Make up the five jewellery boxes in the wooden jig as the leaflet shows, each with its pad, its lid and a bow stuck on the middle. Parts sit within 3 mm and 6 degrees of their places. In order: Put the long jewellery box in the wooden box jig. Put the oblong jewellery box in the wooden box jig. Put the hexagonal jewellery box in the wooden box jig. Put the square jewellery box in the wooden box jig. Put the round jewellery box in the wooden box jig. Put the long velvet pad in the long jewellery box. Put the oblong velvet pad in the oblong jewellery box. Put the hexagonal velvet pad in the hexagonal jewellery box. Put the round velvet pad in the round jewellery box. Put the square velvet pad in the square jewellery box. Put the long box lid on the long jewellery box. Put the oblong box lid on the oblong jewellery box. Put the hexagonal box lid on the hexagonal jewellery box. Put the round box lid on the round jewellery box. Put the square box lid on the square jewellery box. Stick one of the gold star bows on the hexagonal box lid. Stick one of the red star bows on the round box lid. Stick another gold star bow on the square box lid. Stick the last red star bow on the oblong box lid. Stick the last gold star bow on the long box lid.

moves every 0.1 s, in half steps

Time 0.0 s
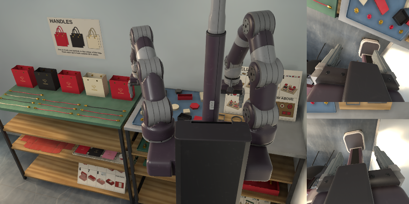C535 R576704524500600500599500488094e582590483 L470717576500600500599500488094e480612526

R501498497 L501498497
B500501498
B500503493
B499506487
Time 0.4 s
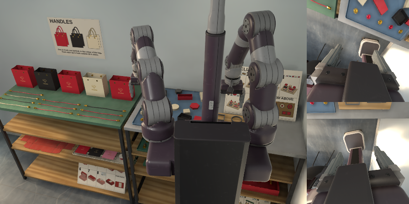C535 R577704524500600500599500486094e582590483 L471717577500600500599500486094e480612527

B499509480
B499511474
B499514468
B499517461
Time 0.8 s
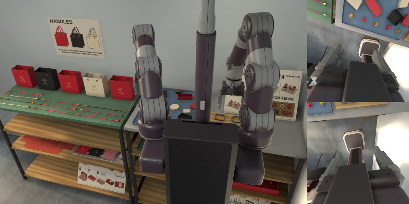C535 R577704521500600500598500479094e579590479 L476717581500600500598500479094e482612531

B499520455
B499522450
B499524445
B499526440
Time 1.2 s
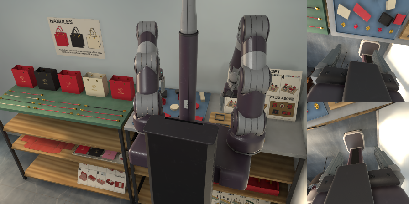C535 R579704514500600500593500463094e574590474 L490717591500600500593500462094e486612540

B499529435
B499530431
B499532428
B499533425
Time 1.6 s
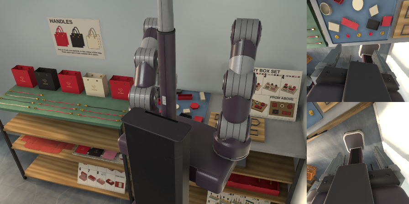C535 R579704505500600500583500444094e566590467 L508717600500600500583500444094e493612550

B499534422
B499535419
B500536418
B500537418
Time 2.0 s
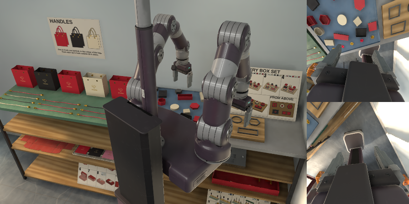C535 R577704495500600500566500425094e555590461 L532717604500600500566500425094e505612560

B499537416
B499537416
B499536417
B499536418
